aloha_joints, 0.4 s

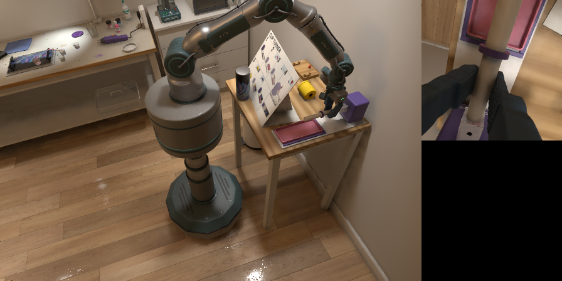R joints 25 55 84 -1 40 -21, 604 -269 919, 0 -1 -100, 6 100 -1, 18. Torso joints 302. Base. Camera -138 -992 1843, 16 64 -75, 93 -34 -10
[0.433, 0.961, 1.473, -0.021, 0.701, -0.359, 0.20, 0.302, 0.000, 0.000, 0.000]

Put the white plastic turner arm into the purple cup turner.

[0.433, 0.961, 1.470, -0.021, 0.706, -0.360, 0.36, 0.303, 0.000, 0.000, 0.000]
